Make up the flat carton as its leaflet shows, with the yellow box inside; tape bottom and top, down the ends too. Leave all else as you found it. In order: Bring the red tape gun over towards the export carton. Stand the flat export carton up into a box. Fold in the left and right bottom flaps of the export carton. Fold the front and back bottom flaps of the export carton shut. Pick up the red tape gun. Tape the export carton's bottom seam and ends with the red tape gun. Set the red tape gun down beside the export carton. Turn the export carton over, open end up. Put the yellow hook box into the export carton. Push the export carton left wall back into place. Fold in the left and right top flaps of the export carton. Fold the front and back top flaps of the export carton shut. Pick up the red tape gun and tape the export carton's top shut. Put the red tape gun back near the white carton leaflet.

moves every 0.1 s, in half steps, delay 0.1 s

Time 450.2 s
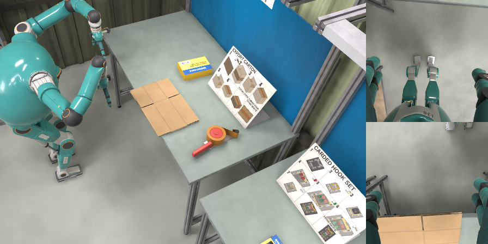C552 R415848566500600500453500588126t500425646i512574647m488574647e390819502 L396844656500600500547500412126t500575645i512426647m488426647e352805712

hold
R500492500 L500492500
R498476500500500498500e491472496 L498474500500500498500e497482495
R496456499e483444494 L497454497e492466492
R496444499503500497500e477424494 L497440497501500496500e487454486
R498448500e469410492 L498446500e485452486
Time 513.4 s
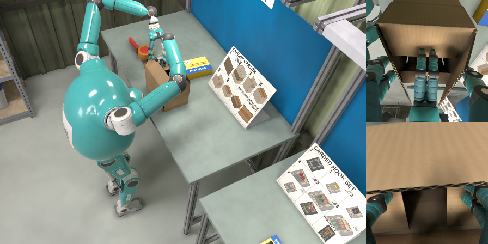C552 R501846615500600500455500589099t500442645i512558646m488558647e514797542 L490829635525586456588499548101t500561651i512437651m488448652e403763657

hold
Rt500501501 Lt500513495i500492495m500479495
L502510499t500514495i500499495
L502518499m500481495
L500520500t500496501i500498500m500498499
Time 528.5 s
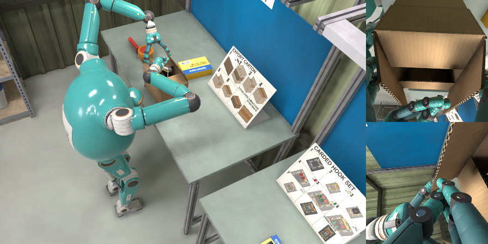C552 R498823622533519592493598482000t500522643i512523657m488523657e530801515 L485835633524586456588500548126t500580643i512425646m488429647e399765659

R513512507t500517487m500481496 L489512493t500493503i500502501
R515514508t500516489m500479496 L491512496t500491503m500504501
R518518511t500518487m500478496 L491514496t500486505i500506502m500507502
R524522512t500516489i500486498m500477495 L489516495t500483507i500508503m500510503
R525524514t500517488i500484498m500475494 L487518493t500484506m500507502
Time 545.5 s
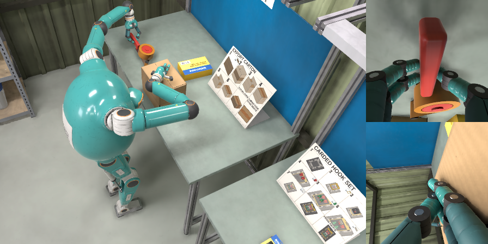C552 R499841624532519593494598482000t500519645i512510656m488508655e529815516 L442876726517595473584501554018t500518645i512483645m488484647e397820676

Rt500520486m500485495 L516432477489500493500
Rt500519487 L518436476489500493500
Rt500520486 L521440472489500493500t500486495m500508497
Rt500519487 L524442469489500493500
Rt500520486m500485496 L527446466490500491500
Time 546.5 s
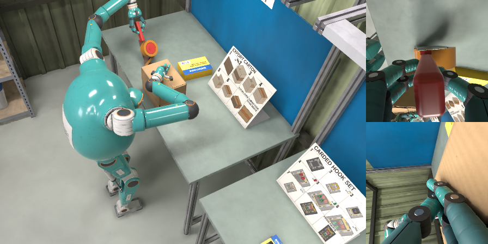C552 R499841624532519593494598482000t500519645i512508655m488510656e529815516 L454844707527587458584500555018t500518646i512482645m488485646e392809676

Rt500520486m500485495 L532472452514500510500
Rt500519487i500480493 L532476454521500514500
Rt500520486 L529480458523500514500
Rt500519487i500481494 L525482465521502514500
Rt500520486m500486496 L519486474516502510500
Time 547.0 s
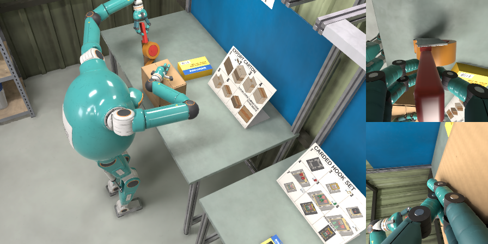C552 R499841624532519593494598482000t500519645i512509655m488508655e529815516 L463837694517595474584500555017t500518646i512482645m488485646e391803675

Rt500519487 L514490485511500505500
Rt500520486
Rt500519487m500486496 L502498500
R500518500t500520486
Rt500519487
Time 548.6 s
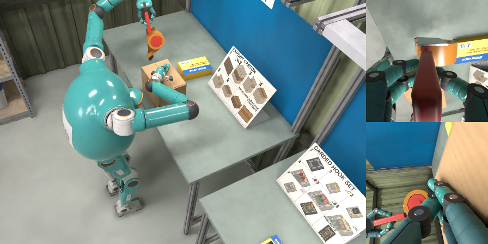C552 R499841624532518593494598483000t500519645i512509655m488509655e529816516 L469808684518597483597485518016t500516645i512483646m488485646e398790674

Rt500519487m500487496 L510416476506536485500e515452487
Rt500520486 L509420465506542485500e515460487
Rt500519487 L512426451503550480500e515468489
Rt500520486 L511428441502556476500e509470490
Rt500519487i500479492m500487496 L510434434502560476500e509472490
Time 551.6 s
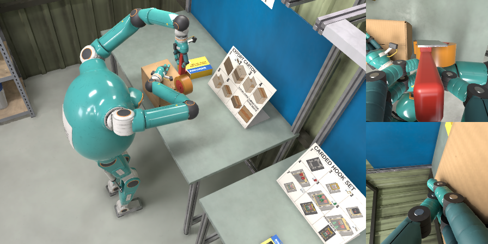C552 R499841624532518593494598483000t500519645i512509655m488515657e529815516 L519789568506600500548497412016t500517645i512483646m488485646e463757616

Rt500519487 L503542497507500504500e510508494
Rt500520486i500483495 L500528500503500503500e500498498
Rt500519487
Rt500520486 L500500500500500500500
Rt500519487 L502498500
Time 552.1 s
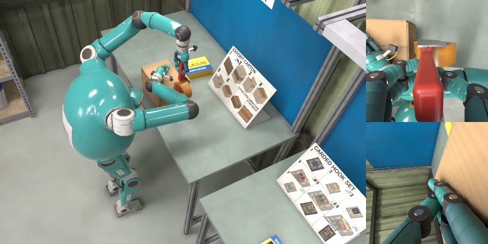C552 R499841624532518593494598483000t500519645i512510656m488515657e529815516 L519797567503600505548503412016t500516645i512483646m488485646e465759614

Rt500520486i500483495 L501498502
Rt500519487
Rt500520486
Rt500519487
Rt500520486 L501498502
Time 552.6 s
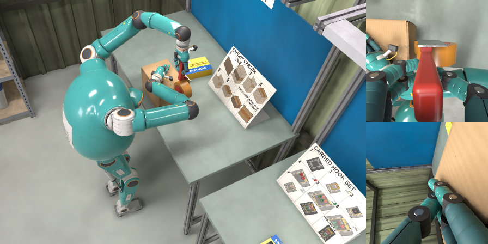C552 R499841624532518593494598483000t500519645i512510656m488515657e529816516 L519797567503600505548503412016t500516645i512483646m488485646e465759614

Rt500519487
Rt500520486
Rt500519487i500483494
Rt500520486
Rt500519487i500483494 L500508502502500500500
Rt500520486 L497524503
Rt500519487 L496536501503500503500
Rt500520486 L494542500507500504500
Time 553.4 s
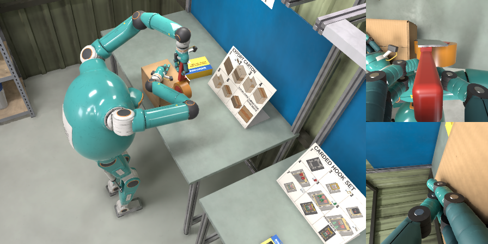C552 R499841624532519593494598482000t500519645i512508655m488515657e529815516 L519801568503600507548505412016t500516645i512483646m488485646e466760615

Rt500519487 L496534501513500507500
Rt500520486i499485495 L497516505518500511500e506496467
Rt500519487 L496504507524500512500e502484451
Rt500520486 L496500509526500513500t500469483i500526488m500527487e499480444
Rt500519487i499485495 L496498509525500514500e500484440
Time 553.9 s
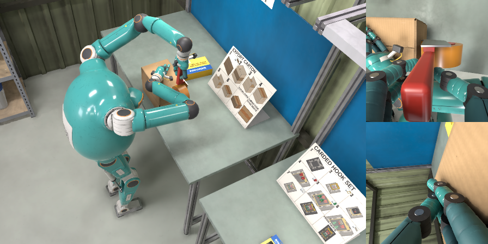C552 R499841624532519593494598482000t500519644i512508655m488515657e529815516 L517807569495598520547520414015t500515644i512482647m488484647e467760609

Rt500520486i499486496 L496494509526500513500t500472484i500528486m500529484e500488440
Rt500519487m500495499 L498482508520500509500e495486447
Rt500520486 L498468510515500508500e487480453
Rt500519487 L496458509e485478461
Rt500520486 L496454509i500526487m500528486e484480463
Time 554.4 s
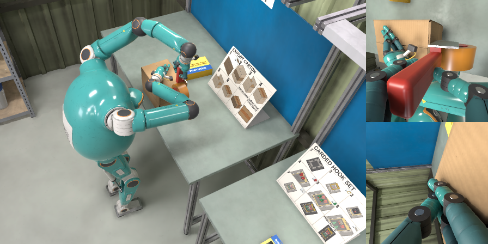C552 R499841624532518593494598483000t500519644i512510656m488515657e529816516 L517803570487593535544537418016t500516643i512483647m488484647e465754595

Rt500519487 L498454510e486486464
Rt500520486 L496454507e490492467
Rt500519487 L493460513505498503500e492492484
Rt500520486 L490466524502498500500e488486505
Rt500519487 L487470536499500498500e479478528
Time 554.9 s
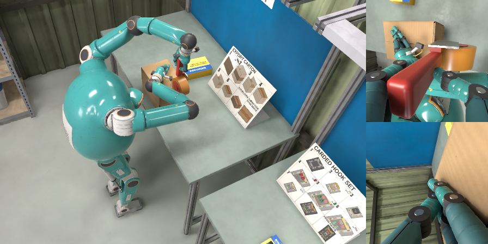C552 R499841624532518593494598483000t500519644i512510656m488515657e529816516 L516792570488593534544536418016t500516643i512482647m488484647e462750591

Rt500520486 L479474542495500497500
Rt500519487 L474486553485498494500t500471485i500527486m500528485
Rt500520486 L468490564478500488500
Rt500519487i499484495 L463496573473500485500
Rt500520486i499484495 L459500572471500485500
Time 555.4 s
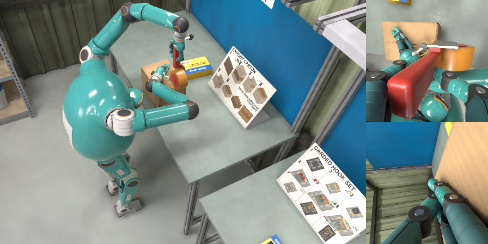C552 R499841624532518593494598483000t500519645i512510656m488515657e529816516 L509786583498599517547515413016t500516643i512482647m488484647e447742618

Rt500519487i499484495 L461508573470500486500
Rt500520486i499484495 L463514573468500486500
Rt500519487i499484495 L466520572470500486500t500472486m500529485
Rt500520486i499484495 L464524569473500485500
Rt500519487i499484495 L468524564476500488500
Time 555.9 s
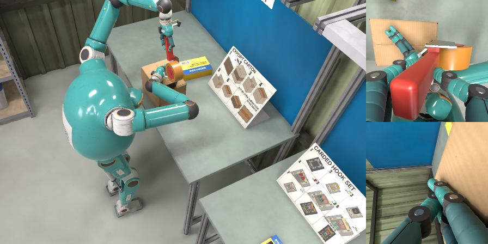C552 R499841624532518593494598483000t500519645i512509655m488515657e529816516 L499788601514598487547482413016t500516643i512482647m488484647e426750648

Rt500520486i499484495 L471524559482500491500
Rt500519487i499484495 L481518543489500495500
Rt500520486i499484495 L490510522
Rt500519487i499484495 L498506508
Rt500520486i499484495
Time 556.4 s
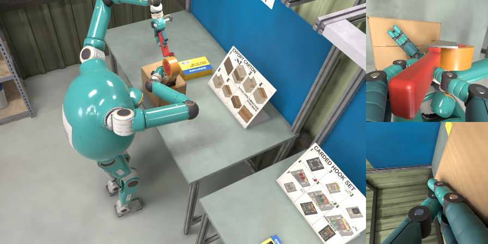C552 R499841624532518593494598483000t500519645i512509655m488515657e529816516 L494792612521594474545467417016t500516643i512482647m488484647e417757657

Rt500519487i499484495
Rt500520486i499484495
Rt500519487
R500504502t500520486 L501504504t500472487i500528485
R497486503500498502500t500519487i499484494 L500504506
R482470506498488500500t500520486i500489496 L499504506
R461460509498476500500t500517488i500496499m500495499 L497504505502500500500
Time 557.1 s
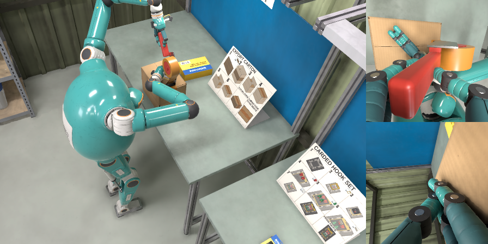C552 R499840625532519593493598482000t500521644i512510655m488516657e530814516 L494793613521594474545467417016t500516643i512482647m488484647e416757658

R431470514496460501500t500518487i500497500m500495499 L497504505
R403488519491446502500t500517488i500498500m500495499 L499506506
R391488508490438498500t500518487i500498500m500495499 L500510506
R390494485488438497500t500516489i500497499 L498512508501500502500
R393502465492436498500t500517487 L490510522500500500500
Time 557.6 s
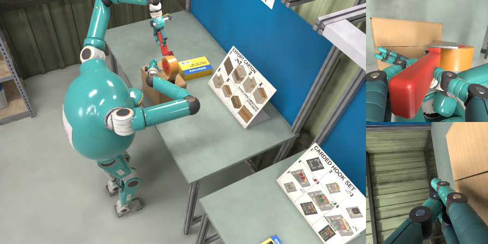C552 R477834628493522597502598478000t500522643i512515656m488518657e530806516 L493793614521594473545466417016t500516643i512482647m488484647e415758659

R396502454496436499500t500516489i500497500 L483510537500500500500
R428504441498448500500t500517488i500498500 L476508546
R470506431498466500500t500515489 L474508547501500502500e466510512
R514508417498484500500t500517488i500494499 L474508545500500502500t500473488m500529484
R543510408t500515489i500495499 L476508546
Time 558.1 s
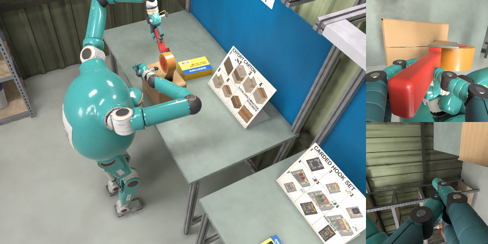C552 R455834611448525581514597479000t500523643i512516657m488519657e533801505 L487794625523593470544463418016t500516643i512482647m488484647e404763663

R558512405500502502500t500517488 L478508548502500500500
R560512406500506502500t500515489 L475508550502500500500
R560510406500506500500t500517488i500496499 L475508550501500502500
R560512408500504500500t500515489 L476508548501500502500
R560514408500504500500t500517488i500497500 L474508545501500502500
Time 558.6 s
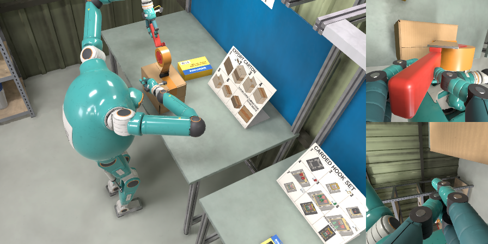C552 R469837588450525583513597478000t500523643i512516656m488519657e533802476 L481795636525591468543460419016t500516644i512483647m488484647e397768666

R560514408500504500500t500515489i500498500 L474508545501500502500
R559514410500506500500t500517488i500497500 L472508547501500502500
R562512416498508500500t500515489i500494499e439488398 L471506549501498502500
R560514449496514501500t500517488e456486438 L473506549501500502500i500529484
R556520491496522501500t500515489i500494499e483498477 L478508548501500502500
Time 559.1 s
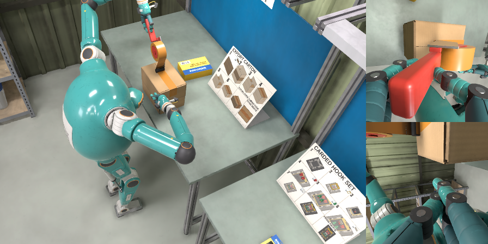C552 R488840561456526586512596477000t500523643i512516657m488519657e518801439 L473796649526590465543457421016t500516644i512483647m488484647e389773667

R552524515494528499500t500517488 L477508550501500502500
R552526523494532499500t500515489 L477508550502500500500
R551522525494534499500t500517488 L475506550502500500500
R551522525492534498500t500515489 L476508548500500502500
R545522526494528499500t500517488 L479510544494498499500
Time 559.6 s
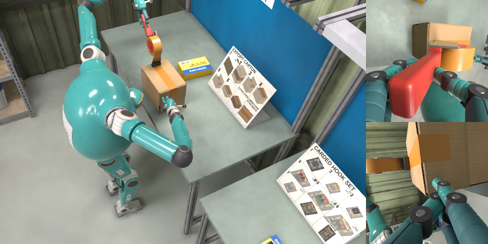C552 R501846565478530593506595470000t500523643i512516657m488519657e519803440 L467797661527589463542454422016t500516644i512483647m488484647e385776667

R534518529496524499500t500515489 L482510539485498492500
R523512532498518500500t500517488 L485512529473500485500
R514508534498512500500t500515489 L489514520460500478500
R507506529t500517488 L492516517454500476500
R504502517500504500500t500515489 L492516517452500476500
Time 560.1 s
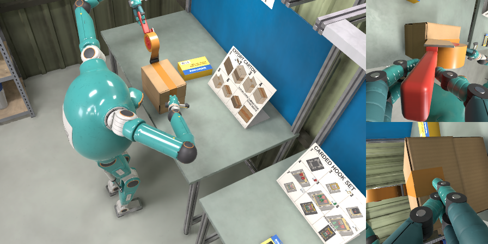C552 R510850573497534594500594466000t500523643i512516657m488519657e524807449 L462800670537574444536433435016t500518645i512485645m488486646e379780667

R502502507t500517488 L491516518456500477500t500468484i500524488m500525487
Rt500515489 L491516520462500478500
Rt500517488 L488516524471500483500t500465482i500519492m500520491
Rt500515489 L485518529478500488500
Rt500517488 L486524525483500492500
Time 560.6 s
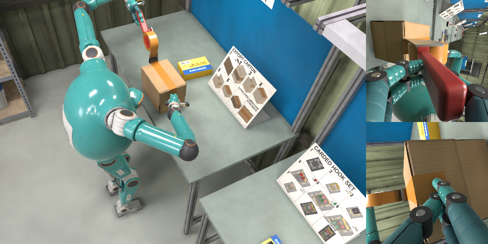C552 R510851576499534594500594466000t500523643i512516657m488519657e526807451 L460804675549541423519409464015t500521647i512488642m488489643e378784668

Rt500515489 L489532520485500492500
Rt500517488 L493530513485500492500t500464481
Rt500515489 L497520505483500492500
Rt500517488 L500512498483500492500e514502503
Rt500515489 L501508494484500490500
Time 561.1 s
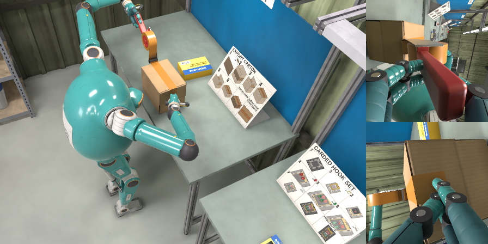C552 R510851576499534594500594466000t500523643i512516657m488519657e526808451 L457811680551527418513404477015t500521647i512488642m488489643e381786670

Rt500517488 L501514494485500492500
Rt500515489 L500530498491500496500
Rt500517488 L500534500t500465480i500518493m500520492
Rt500515489 L500536500
Rt500517488 L500536500t500463479m500519492
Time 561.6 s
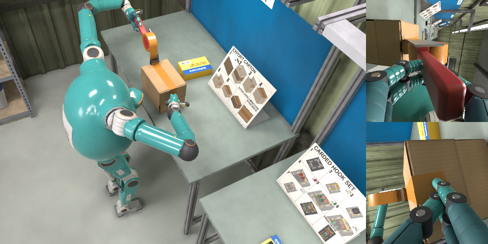C552 R510851576499534594500594466000t500523643i512516657m488519657e526808451 L458817679552517416508401485015t500521647i512488643m488489643e383787671

Rt500515489 L500532502501500502500
Rt500517488 L494510509514500510500
Rt500515489 L489484518527500515500t500465480i500521490m500522490
Rt500517488 L486466521534500519500t500467482m500524489
Rt500515489 L488462522536500519500
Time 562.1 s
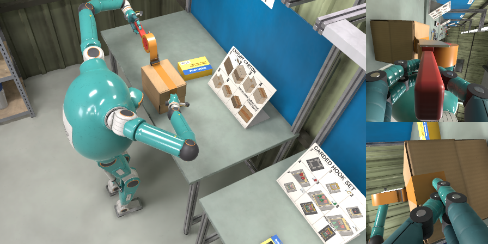C552 R510851576499534594500594466000t500523643i512516657m488519657e526808451 L456821681551529419514404475016t500518646i512485645m488485646e383787671

Rt500517488 L496454507536500519500i500524488m500526487
Rt500515489 L509442488536500521500
Rt500517488 L517430471536500519500t500466481i500521492m500523490
Rt500515489 L520428462535502517500
Rt500517488 L517434465531500516500t500465480i500519493m500521492
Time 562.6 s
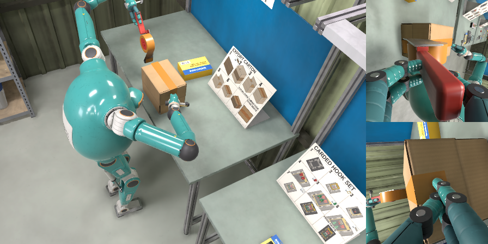C552 R510851576499534594500594466000t500523643i512516657m488519657e526808451 L457808681541565436531424443016t500520647i512487643m488487644e379782668

Rt500515489 L515442471525500514500t500464479
Rt500517488 L511462482515500508500
Rt500515489
Rt500517488
Rt500515489 L500498500
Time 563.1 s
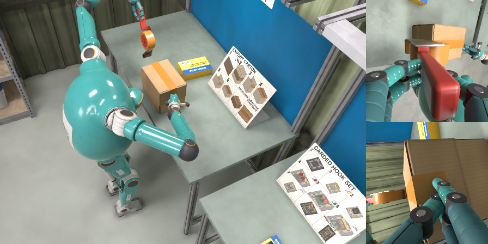C552 R510851576499534594500594466000t500523643i512516657m488519657e526808451 L460797675533581451539441429016t500519647i512486644m488487645e381778668

Rt500517488
Rt500515489
Rt500517488
R500500498t500515489 L499498496
Rt500517488
Rt500515489 L500498498
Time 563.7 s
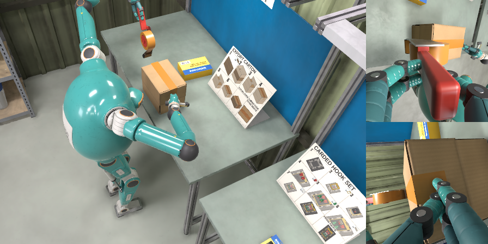C552 R510851575499534594500594466000t500523642i512516657m488519657e525808451 L460797675533580451539441429016t500519647i512486644m488487645e381778667

Rt500517488
Rt500515489 Lt500464478
R500498500t500517488 L500496500
R503486497502498499500t500515489 L499486498
R506474491502496499500t500517488 L500472494
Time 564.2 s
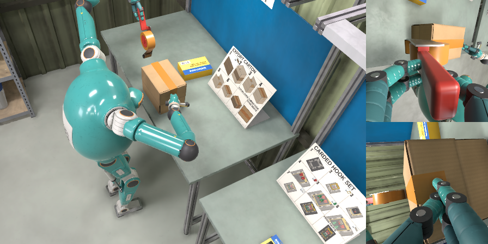C552 R511850575499534594500594466000t500523642i512517657m488519657e525807450 L460797675533580451539441429016t500519646i512486644m488486645e382778668

R511458488504494501500t500515489 L502456490e516480496
R515448491504492501500t500517488 L507444489
R512446511506492500500t500515489 L507438489
R501452537508496500500t500517488 L507442487t500464478i500519493
R491460568510500500500t500515489 L509444482500500500500
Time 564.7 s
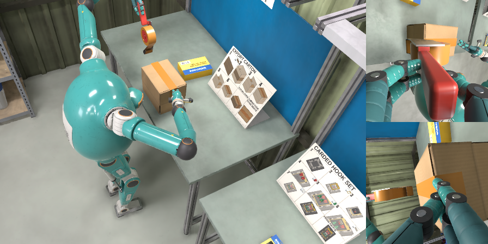C552 R513839575494530595502595470000t500523642i512517657m488519657e523799448 L461785672534580451538441429016t500519646i512486644m488486645e386774667

R482468590510506500500t500517488 L513446474501500502500
R471482610510516500500t500515490 L519452464503500503500
R462494620508524500500t500516488e540558646 L523458456504500501500
R458500621506528500500t500515490e526560661 L524458452504500501500
R460504612506528500500t500517488e506552660 L524458452505500503500
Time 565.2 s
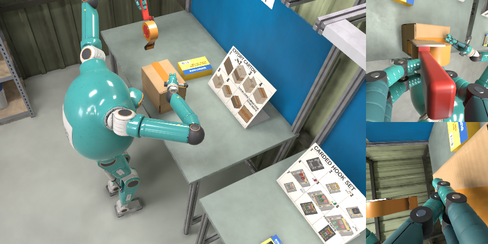C552 R506832604505521598499598479000t500523642i512516657m488519657e534810484 L466771663532583454540445427016t500518646i512485645m488486645e394766664

R469512585504528499500t500515489e492546634 L529462449505500503500
R480520557502528500500t500516488 L535464443504500501500
R485526535502526500500t500515489 L540474430504502501500
R488530522500520500500t500517488 L545482416e531468481
R493532511500512500500t500515489 L550490407501500502500
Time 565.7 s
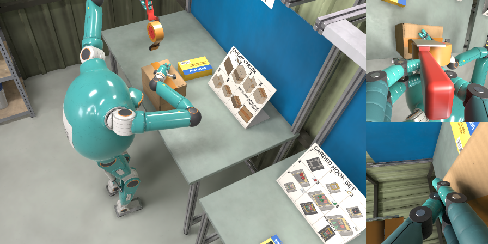C552 R500837622528519594494598482000t500523642i512516657m488518657e530821511 L476762647528587459541451423016t500518646i512485645m488486646e403758660

R497530505500506500500t500516488 L551492403502498500500
R500524502t500515489 L554496400502500500500
R500518502t500517488 L554496400502500500500
R500518502t500516489 L553498402e546470466
Rt500518487i500494499 L552496406500500500500e547466458
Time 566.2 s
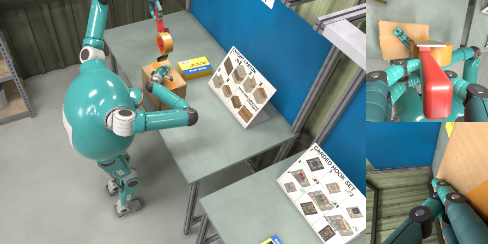C552 R499841623533518593494598483000t500522643i512515657m488518657e529824513 L489761622526589462542454422016t500518646i512485645m488485646e413752654

Rt500516489i500494499 L552494408502500500500
Rt500518487i500491498 L550496405502500500500
Rt500516489i500490498 L550508405506500501500
Rt500518487i500490497m500495499 L549520409511500505500
Rt500517488i500491498 L548538413518500509500e562476423
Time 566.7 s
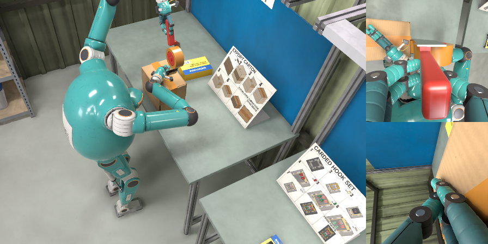C552 R499841623533518593494598483000t500521643i512514657m488517657e529824513 L504763593523592468544460419016t500517646i512485645m488485646e432743637

Rt500518487i500490497 L548550415524500512500
Rt500517488i500490497 L543556418526500513500
Rt500518487i500489497 L539558427524500512500
Rt500517488i500489497 L529560448520500509500
Rt500518487 L520564470517500508500
